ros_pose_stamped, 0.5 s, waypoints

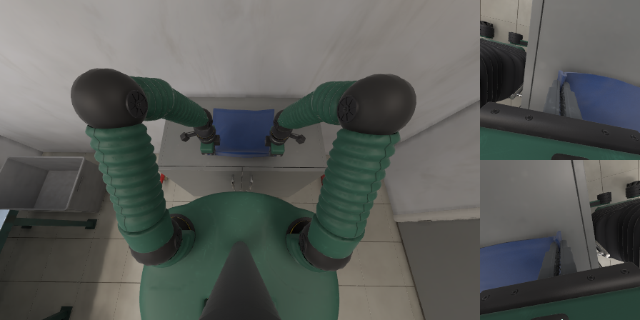R 416 -134 842, 0 0 -100, -100 0 0, 5. L 415 134 843, 0 0 -100, 100 0 0, 5. Base. Head 1 69. Camera 90 2 1592, 36 1 -93, 3 -100 0
right_pose: {position: {x: 0.4161, y: -0.1341, z: 0.8423}, orientation: {x: -0.707, y: 0.707, z: 0.001, w: 0.001}}
right_gripper: {position: 0.0050}
left_pose: {position: {x: 0.4148, y: 0.1340, z: 0.8426}, orientation: {x: 0.707, y: 0.707, z: 0.000, w: 0.002}}
left_gripper: {position: 0.0048}
base: {forward: 0.0000, left: 0.0000, turn_left: 0.000}
head: {pan: 0.026, tilt: 1.200}

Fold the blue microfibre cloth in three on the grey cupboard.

right_pose: {position: {x: 0.4148, y: -0.1341, z: 0.8441}, orientation: {x: -0.707, y: 0.707, z: 0.000, w: 0.000}}
right_gripper: {position: 0.0029}
left_pose: {position: {x: 0.4145, y: 0.1341, z: 0.8426}, orientation: {x: 0.707, y: 0.707, z: 0.000, w: 0.001}}
left_gripper: {position: 0.0031}
base: {forward: 0.0002, left: 0.0000, turn_left: 0.000}
